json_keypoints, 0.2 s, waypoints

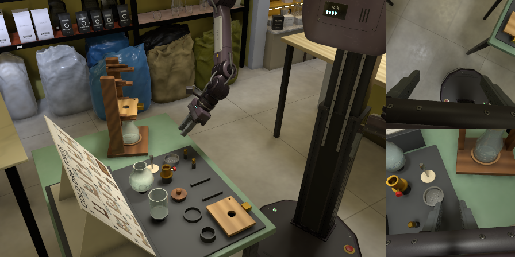R 306 -451 110, 51 -39 -77, -60 -80 0, 30. L 254 199 255, 34 -1 -94, 0 -100 1, 110. Base. Camera 1144 289 866, -64 -53 -56, -63 77 0
{"right": {"points": [244.8, -404.4, 201.5, 321.5, -430.8, 109.5, 291.2, -470.9, 109.6]}, "left": {"points": [213.1, 199.4, 368.0, 253.9, 133.5, 255.6, 254.4, 263.5, 254.8]}, "base": [0.0, 0.0, 0.000]}

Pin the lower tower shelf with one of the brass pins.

{"right": {"points": [247.0, -371.1, 176.6, 324.3, -395.1, 84.5, 295.3, -436.2, 84.6]}, "left": {"points": [214.7, 198.8, 368.4, 254.0, 133.0, 255.5, 254.5, 263.0, 254.7]}, "base": [0.2, -0.1, 0.000]}
